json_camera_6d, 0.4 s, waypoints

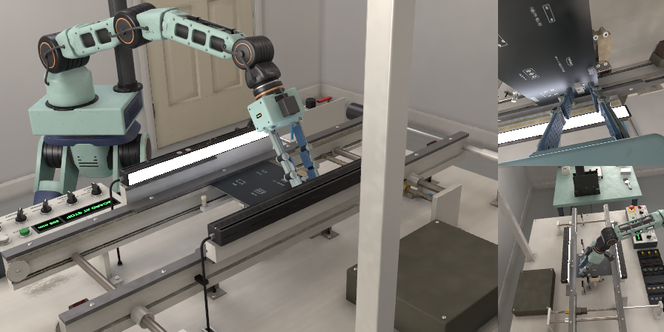R 114 26 1309, 38 93 -3, 77 -30 57, 36. Camera 732, -4 -91 -42
{"arm": {"position": [0.114, 0.026, 1.309], "rotation": [-0.515, 0.238, 0.823, 0.769, -0.295, 0.567], "gripper": 0.036}}

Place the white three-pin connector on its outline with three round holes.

{"arm": {"position": [0.042, -0.071, 1.285], "rotation": [-0.513, 0.243, 0.823, 0.769, -0.295, 0.567], "gripper": 0.036}}
